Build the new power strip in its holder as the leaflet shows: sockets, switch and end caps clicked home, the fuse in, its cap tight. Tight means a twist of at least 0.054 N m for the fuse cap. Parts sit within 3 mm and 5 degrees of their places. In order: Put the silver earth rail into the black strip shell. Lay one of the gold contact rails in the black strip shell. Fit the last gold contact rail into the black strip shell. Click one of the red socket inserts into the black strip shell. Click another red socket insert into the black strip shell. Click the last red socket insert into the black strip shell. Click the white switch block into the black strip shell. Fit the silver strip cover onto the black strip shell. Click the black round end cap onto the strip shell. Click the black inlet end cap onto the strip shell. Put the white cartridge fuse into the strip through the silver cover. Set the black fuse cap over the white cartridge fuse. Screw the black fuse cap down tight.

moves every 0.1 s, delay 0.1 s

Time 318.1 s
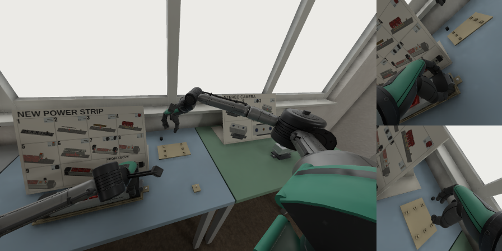C533 R487589380500600500422500562042t515518624i523575626m506575625r490540566l478539559e579542322 L460612317500600502529502404053t515488624i524420625m506420625r490457556l478458551e402559236

L500503500
L500506500
L500508499
L500510499
L499512500
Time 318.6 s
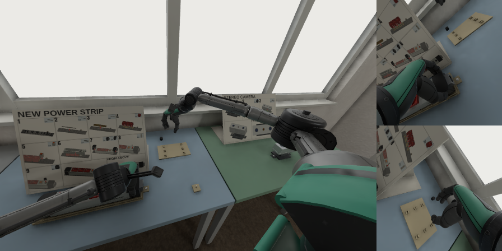C533 R487589380499600500422500562042t515518624i523575626m506575625r490540566l478539559e579542323 L460613318500600502529502404052t515488624i524420625m506420625r490457556l478458551e402559236

L500513499
L500513499
hold
hold
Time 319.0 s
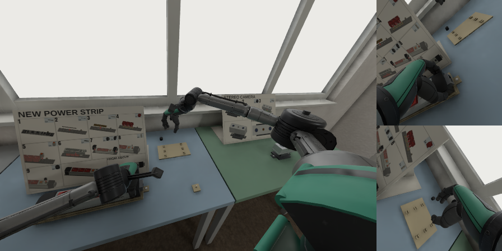C533 R487589380499600500422500562042t515518624i523575626m506575625r490540566l478539559e579543323 L460614318500600503529503404052t514488624i524421625m506421625r490457556l478458551e402560236

hold
L499506499t502481498i499509500m500508499
L499502499t501494500i500503500m500503500e499497500
L499498499t500501500i500500499m500499500e499495501
L500495499t500501500i500499500
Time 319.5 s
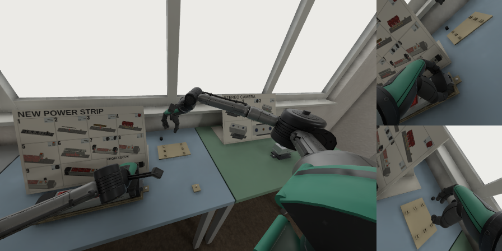C533 R487589380500600500422500562042t515518624i523575626m506575625r490540566l478539559e579542322 L460614318500600502529502404053t515488624i524420625m506420625r490457556l478458551e402560236

L500495499t500502500i500499500m500499500
L500494499t500502500i500498500m500498500
L500486499t500505500i500495500m500494500r500501501l500501501
L500476500t500505500i500493500m500493500r500500503l500500503
